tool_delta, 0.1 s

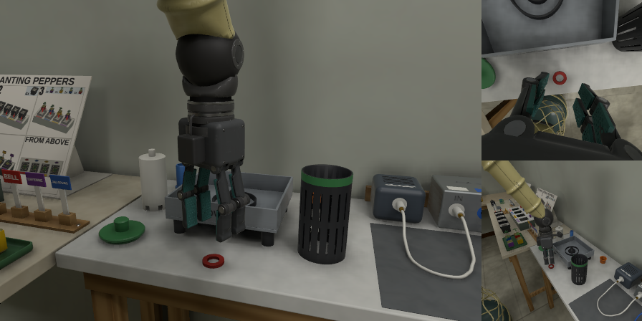R -40 222 478, 0 100 -1, 77 -1 -64, 56. Camera 1099, 0 27 96, 100 0 0

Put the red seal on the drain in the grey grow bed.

R503493528501501500496
